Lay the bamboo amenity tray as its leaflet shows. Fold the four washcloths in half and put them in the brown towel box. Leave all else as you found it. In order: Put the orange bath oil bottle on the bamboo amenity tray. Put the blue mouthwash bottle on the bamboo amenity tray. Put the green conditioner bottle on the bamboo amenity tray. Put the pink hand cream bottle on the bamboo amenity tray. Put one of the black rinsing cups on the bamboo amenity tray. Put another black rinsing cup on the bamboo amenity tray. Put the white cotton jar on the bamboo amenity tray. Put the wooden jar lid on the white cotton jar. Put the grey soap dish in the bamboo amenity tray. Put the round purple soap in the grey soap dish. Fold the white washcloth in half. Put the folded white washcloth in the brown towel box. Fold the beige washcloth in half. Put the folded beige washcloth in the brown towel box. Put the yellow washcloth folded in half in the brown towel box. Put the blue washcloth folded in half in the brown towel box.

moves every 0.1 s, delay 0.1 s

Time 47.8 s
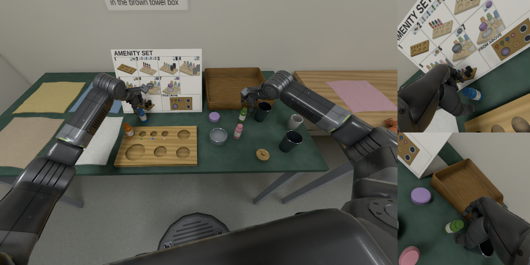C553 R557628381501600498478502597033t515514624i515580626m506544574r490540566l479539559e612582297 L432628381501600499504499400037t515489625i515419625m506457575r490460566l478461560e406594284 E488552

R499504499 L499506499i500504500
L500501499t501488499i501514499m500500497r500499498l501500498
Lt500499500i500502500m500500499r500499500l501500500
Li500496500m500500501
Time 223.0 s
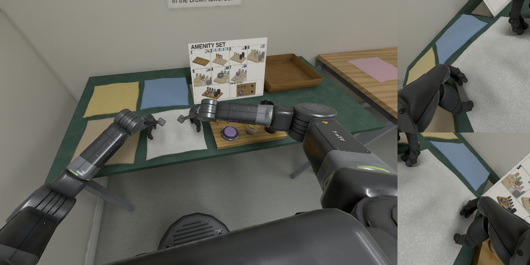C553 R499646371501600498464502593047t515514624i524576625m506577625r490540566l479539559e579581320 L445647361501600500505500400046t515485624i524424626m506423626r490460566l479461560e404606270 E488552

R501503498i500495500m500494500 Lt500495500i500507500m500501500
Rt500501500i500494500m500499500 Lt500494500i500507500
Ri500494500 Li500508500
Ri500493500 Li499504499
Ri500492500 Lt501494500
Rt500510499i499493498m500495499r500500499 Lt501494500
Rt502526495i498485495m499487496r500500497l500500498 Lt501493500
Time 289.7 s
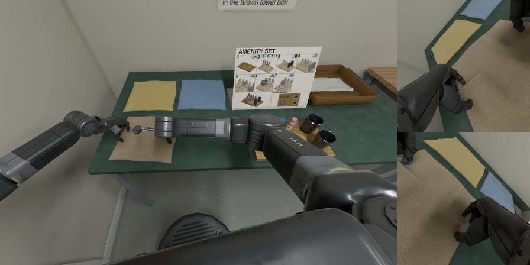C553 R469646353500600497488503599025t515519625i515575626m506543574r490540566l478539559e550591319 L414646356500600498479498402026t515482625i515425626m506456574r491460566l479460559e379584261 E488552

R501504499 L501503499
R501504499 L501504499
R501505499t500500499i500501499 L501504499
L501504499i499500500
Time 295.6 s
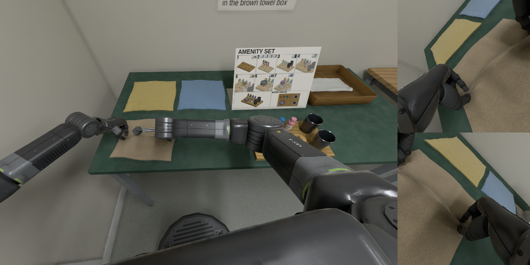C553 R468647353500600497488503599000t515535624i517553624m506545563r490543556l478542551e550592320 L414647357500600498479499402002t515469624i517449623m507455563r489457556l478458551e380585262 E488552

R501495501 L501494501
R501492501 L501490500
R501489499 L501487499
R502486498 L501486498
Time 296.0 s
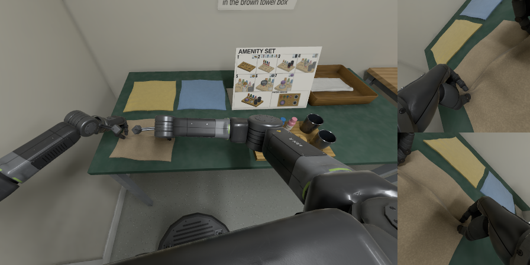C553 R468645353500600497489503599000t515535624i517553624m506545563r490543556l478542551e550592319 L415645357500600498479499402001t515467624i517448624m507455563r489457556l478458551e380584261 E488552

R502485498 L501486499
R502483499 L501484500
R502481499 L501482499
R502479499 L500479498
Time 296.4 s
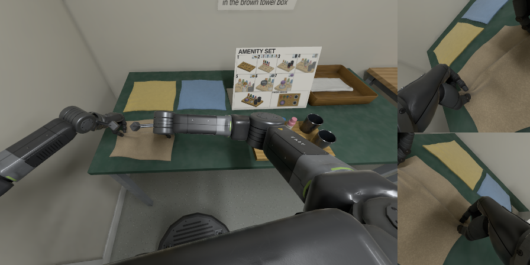C553 R469640353500600498488502599000t515535624i517553624m506545563r490543556l478542551e550590320 L414640357500600499479499402000t515467624i517448624m507455563r489457556l478458551e379582261 E488552

R502479499 L501477498
R501477499e498488506 L501475499
R500476500 L501475500
R500475500 L501475500
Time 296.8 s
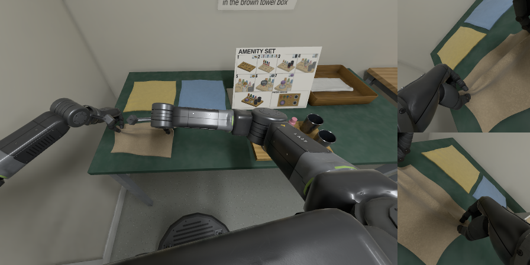C553 R469631353500600498488502599000t515535624i517553624m506545563r490543556l478542551e551586322 L414631356500600499479499402000t515467624i517448624m507455563r489457556l478458551e377579261 E488552

R500475500 L501475500
R501476500 L502477499
R501478499 L502478498
R501480499 L501480498
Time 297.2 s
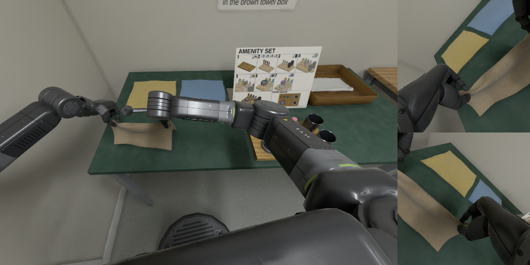C553 R469622353500600498488502599000t515535624i517553624m506545563r490543556l478542551e550582324 L414622356500600499479499402000t515467624i517448624m507455563r489457556l478458551e376576262 E488552

R500480500 L501481500
R501481500 L501482500
R501483499 L501483500e499491503
R501485499 L501483499
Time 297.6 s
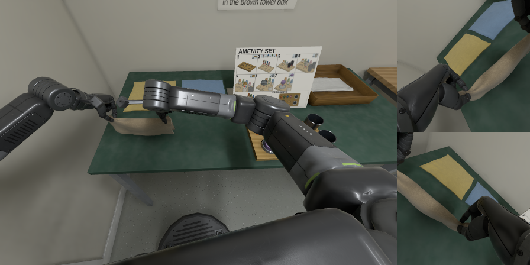C553 R469613353500600498488502599000t515535624i517553624m506545563r490543556l478542551e549578325 L415614356501600499479499402000t515467624i517448624m507455563r489457556l478458551e376572262 E488552

R500485499 L502484498
R500486499e497490503 L502485498
R501487499 L501486499
R501489499 L500489500
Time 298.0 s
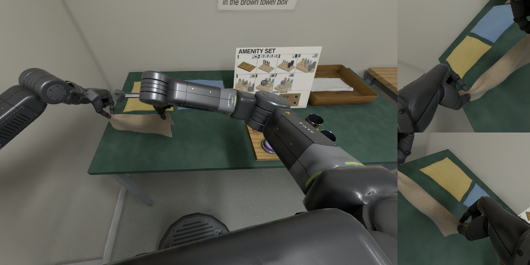C553 R468609353500600498488502599000t515535624i517553624m506545563r490543556l478542551e548575326 L415609356500600499479499402000t515467624i517448624m507455563r489457556l478458551e375570263 E488552

hold
hold
hold
hold
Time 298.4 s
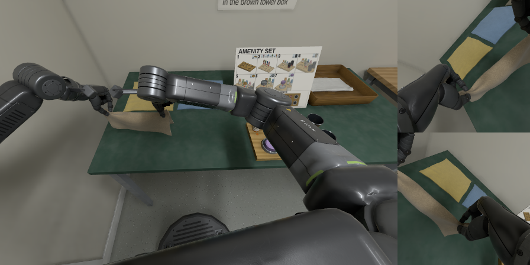C553 R468606353500600498488503599000t515535624i517553624m506545563r490543556l478542551e548574326 L414606356500600499479499402000t515467624i517448624m507455563r489457556l478458551e375569263 E488552

hold
hold
hold
hold
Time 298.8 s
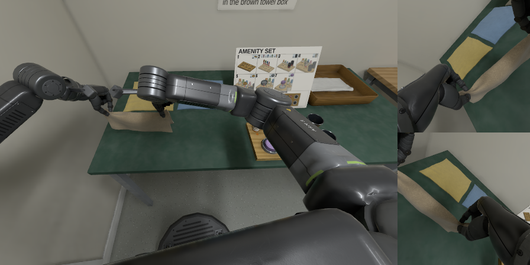C553 R468606353500600498488502599000t515535624i517553624m506545563r490543556l478542551e548574326 L414606356500600499479499402000t515467624i517448624m507455563r489457556l478458551e375569263 E488552

hold
hold
hold
hold
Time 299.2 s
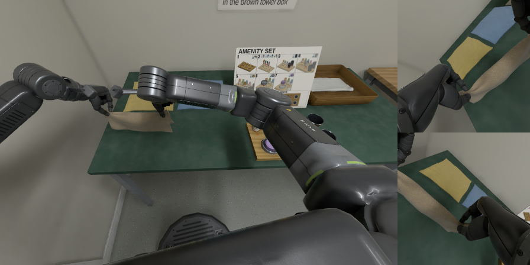C553 R468606353500600498488502599000t515535624i517553624m506545563r490543556l478542551e548574326 L414606356500600499479499402000t515467624i517448624m507455563r489457556l478458551e375569263 E488552

hold
hold
hold
hold
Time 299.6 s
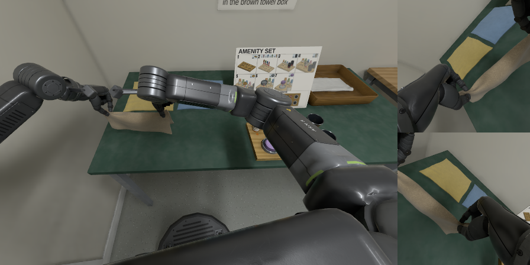C553 R468606353500600498488502599000t515535624i517553624m506545563r490543556l478542551e548574326 L414606356500600499479499402000t515467624i517448624m507455563r489457556l478458551e375569263 E488552

hold
hold
hold
hold
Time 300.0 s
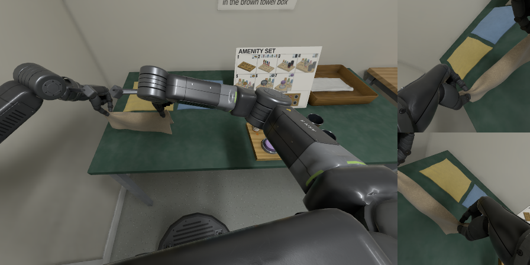C553 R468606353500600498488502599000t515535624i517553624m506545563r490543556l478542551e548574326 L414606356500600499479499402000t515467624i517448624m507455563r489457556l478458551e375569263 E488552

hold
hold
R506496499502500500500 L506495498502499500500
R511492499503499501500 L511491497504498500500
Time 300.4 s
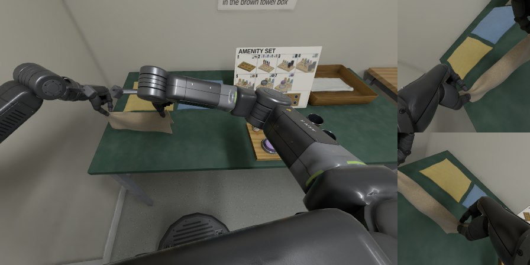C553 R468606353500600498488502599000t515535624i517553624m506545563r490543556l478542551e548574326 L414606356500600499479499402000t515467624i517448624m507455563r489457556l478458551e375569263 E488552

R516488500505497501500 L515489495505497500500
R519486501506496502500 L518487494506496499500
R522483501507495502500 L522484493507495499500
R524481501508495502500 L525482492508495499500
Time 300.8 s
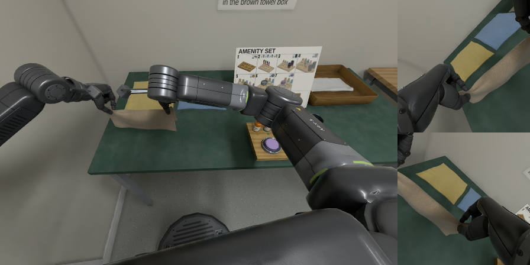C553 R474602354498600505485495599000t515536624i517553624m506545563r490543556l478542551e555573327 L420602355501600506484507402000t515467624i517448624m507455563r489457556l478458551e375569262 E488552

R526480501509495502500 L528480491509495500500
R527481501509495502500t502516495 L528480491510495500500
R526481502509494502500e534492496 L528480491510495499500
R526481502509495502500e534491495 L527480491509494499500
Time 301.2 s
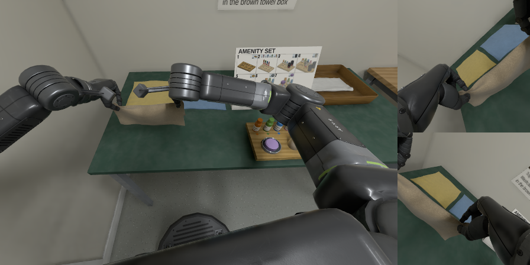C553 R484594355495598517478482596000t515536624i517554624m506545563r490543556l478542551e567571327 L431594352501598519491519402000t514466624i517447624m507455563r489457556l478458551e375570263 E488552

R525481501509495502500 L525480492508494499500
R525483501508495502500 L523481493508495499500
R523484501507495502500 L520484494508496500500i502511496
R521486500506496501500 L518486494507496500500
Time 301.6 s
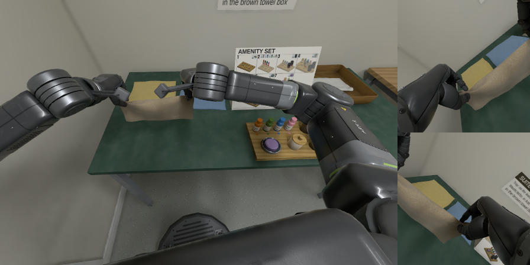C553 R494587357490595529472470591000t515537624i517555624m506545563r490543556l478542551e580569324 L440587350501595531499531405000t514466624i517447624m507455563r489457556l478458551e377571267 E488552

R518488500506497501500 L517488494506497500500
R515489500506497501500 L515489494505497500500i501512495e507498511
R512490500505497501500 L513491495504497500500t502485495
R510490500503498501500 L510491496504498500500
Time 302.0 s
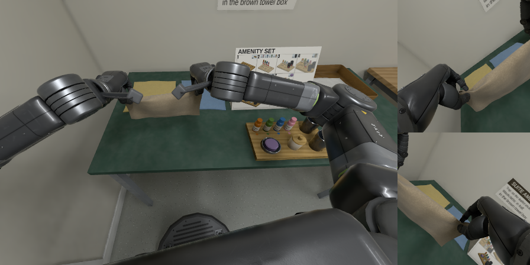C553 R501582358487592536467461586000t515537624i517555624m506545563r490543556l478542551e591567319 L447582349499592539504539408000t514466624i518447624m507455563r489457556l478458551e381571272 E488552

hold
R502497499501500500500
hold
L500499498
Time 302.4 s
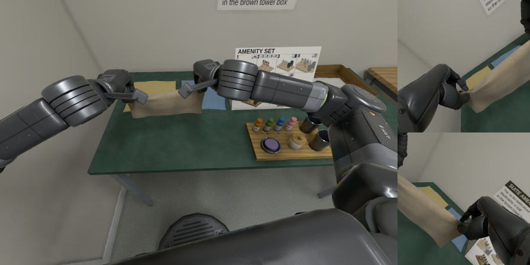C553 R502581358487592538467460585000t515537624i517555624m506545563r490543556l478542551e593567319 L448581348499591541505541409000t514466623i517447624m507455563r489457556l478458551e382571273 E488552

hold
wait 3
R500499498
hold
hold
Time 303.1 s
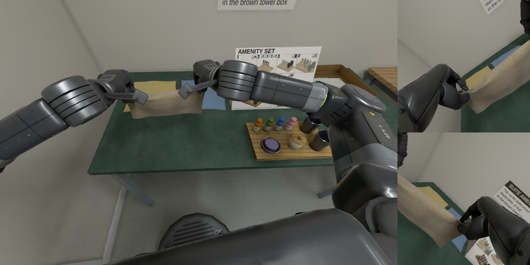C553 R502581358487592538467460585000t515537624i517555624m506545563r490543556l478542551e593567319 L448581348499591541505541409000t514466623i517447624m507455563r489457556l478458551e382571273 E488552

L500499498
hold
hold
B500498500
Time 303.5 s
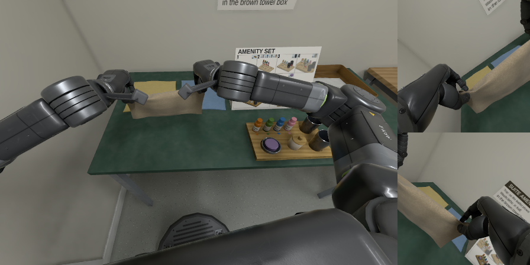C553 R502581358487592538467460585000t515537624i517555624m506545563r490543556l478542551e593567319 L448581348499591541505541409000t514466623i517447624m507455563r489457556l478458551e382571273 E488552

B501494499
B502489498
B503484497
B503479497
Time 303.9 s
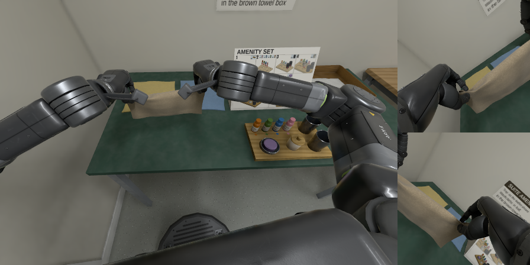C553 R502581358487592538467460585000t515537624i517555624m506545563r490543556l478542551e594567319 L448581348499591541505541409000t514466623i517447624m507455563r489457556l478458551e382571274 E488552

B504474496
B505468495
B506464494
B507459494
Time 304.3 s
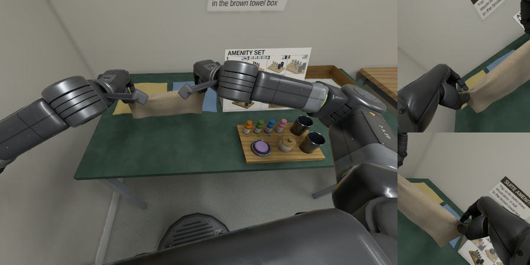C553 R502581358487592538467460585000t515537624i517555624m506545563r490543556l478542551e596567319 L448581348499591541505541409000t514466623i517447624m507455563r489457556l478458551e384571275 E488552

B507455493
R502499500 L502499500 B507452493
B508448492
B509445491
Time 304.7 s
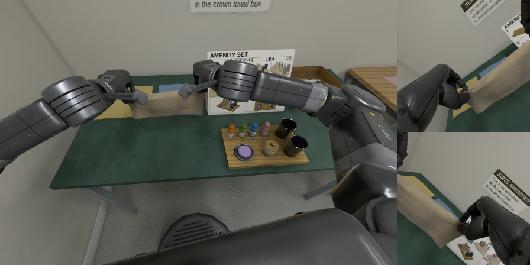C553 R502581358487592538467460585000t515537624i517555624m506545563r490543556l478542551e593567319 L448581348499591541505541409000t514466624i517447624m507455563r489457556l478458551e382571273 E488552

B509441491
B510439491
B510436490
B510434489
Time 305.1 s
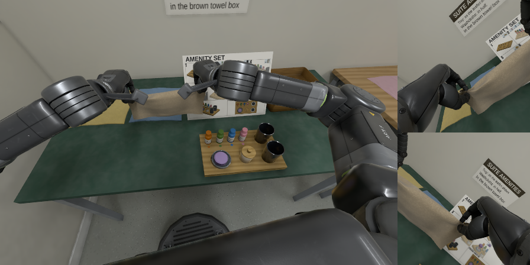C553 R502581358487592538467460585000t515537624i517555624m506545563r490543556l478542551e593567319 L448581348499591541505541409000t514466624i517447624m507455563r489457556l478458551e382571273 E488552

B510432490
B511431490
B511432489
B511431489
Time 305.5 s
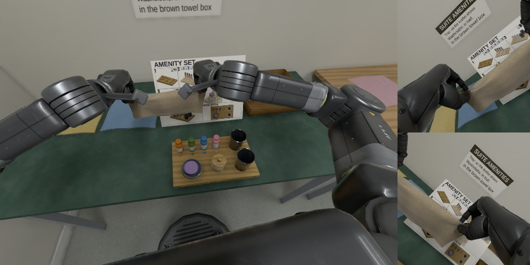C553 R502581358487592538467460585000t515537624i517555624m506545563r490543556l478542551e593567319 L448581348499591541505541409000t514466624i517447624m507455563r489457556l478458551e382571273 E488552

B511430489
B510431489
B510432489
B511433490
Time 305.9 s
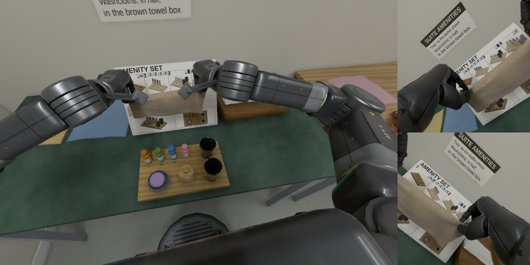C553 R502581358487592538467460585000t515537624i517555624m506545563r490543556l478542551e593567318 L448581348499591541505541409000t514466624i517447624m507455563r489457556l478458551e382571273 E488552

B511433490
B510436490
B509438490
B509441491
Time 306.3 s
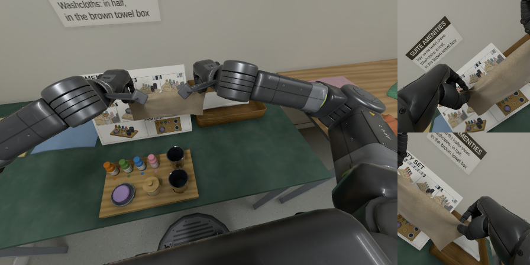C553 R502581358487592538467460586000t515537624i517555624m506545563r490543556l478542551e593567318 L448581348499591541505541409000t514466624i517447624m507455563r489457556l478458551e381571273 E488552

B509444492
B509446492
B508451492
B507455493
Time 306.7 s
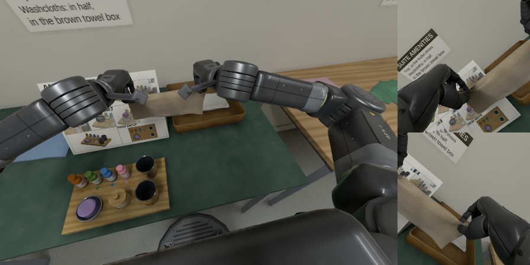C553 R502581358487592538467460585000t515537624i517555624m506545563r490543556l478542551e593567319 L448581348499591541505541409000t514466624i517447624m507455563r489457556l478458551e381571273 E488552

B506459494
B505464494
B505469495
B505473496
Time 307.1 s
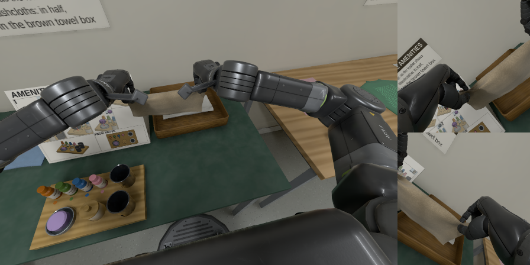C553 R502581357486592538467460585000t515537624i517555624m506545563r490543556l478542551e592567318 L448581348499591541505541409000t514466624i517447624m507455563r489457556l478458551e381571273 E488552

B504478497
B503483497
B502488498
B501493499
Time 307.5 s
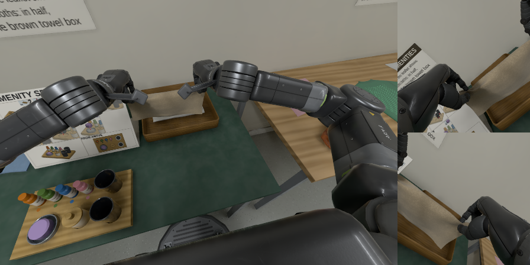C553 R502581357486592538467460585000t515537624i517555624m506545563r490543556l478542551e592567318 L448581348499591541505541409000t514466624i517447624m507455563r489457556l478458551e381571273 E488552

hold
hold
hold
hold
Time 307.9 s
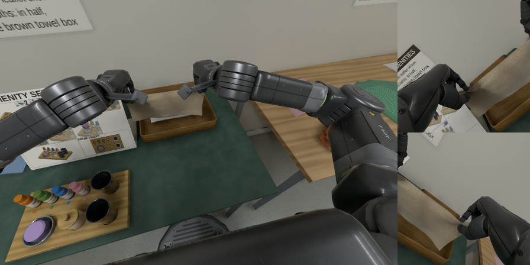C553 R502581357487592538467460585000t515537624i517555624m506545563r490543556l478542551e593567319 L448581348499591541505541409000t514466624i517447624m507455563r489457556l478458551e381571273 E488552

hold
hold
hold
hold
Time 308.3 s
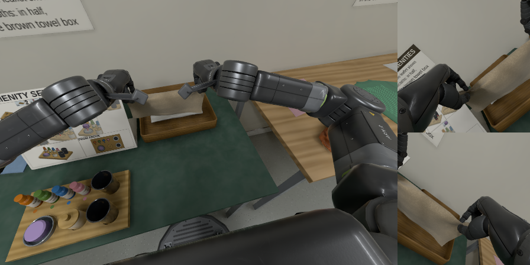C553 R502581358487592538467460585000t515537624i517555624m506545563r490543556l478542551e593567319 L448581348499591541505541409000t514466624i517447624m507455563r489457556l478458551e382571273 E488552

hold
hold
hold
hold
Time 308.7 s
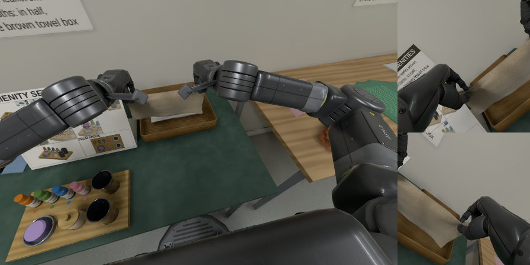C553 R502581358487592538467460585000t515537624i517555624m506545563r490543556l478542551e593567319 L448581348499591541505541409000t514466624i517447624m507455563r489457556l478458551e382571273 E488552

hold
R500499503 L500499503501499500500
R501500508501499501500 L501500508
R501500513502499501500 L501502514502498500500
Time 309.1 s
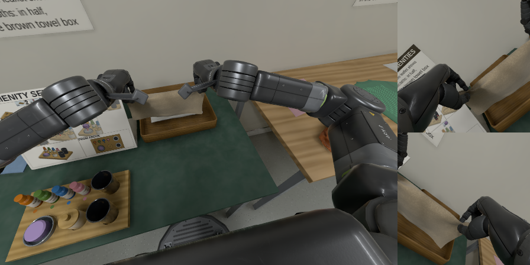C553 R502581358487592538467460585000t515537624i517555624m506545563r490543556l478542551e593567319 L448581349499591542505542409000t514466624i517447624m507455563r489457556l478458551e382571273 E488552

R501500517502499501500 L501503517502497501500
R501501521503498501500 L501503521503496501500
R502503524503498501500 L501502523504496500500
R502503527504498502500 L501502524504496500500
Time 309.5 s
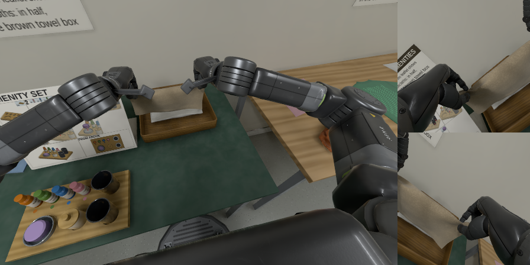C553 R502582365485590540466457584000t515537624i517555624m506545563r490543556l478542551e594568318 L448582356496590544508544411000t514465624i517447624m507455563r489457556l478458551e385573277 E488552

R500503528503498502500 L500503525504496501500
R500503528503498502500 L499504526504496501500e511502510
R499504528503498501500 L499505526504496500500e511502510
R498505527504498501500i502488495 L498504525504497500500
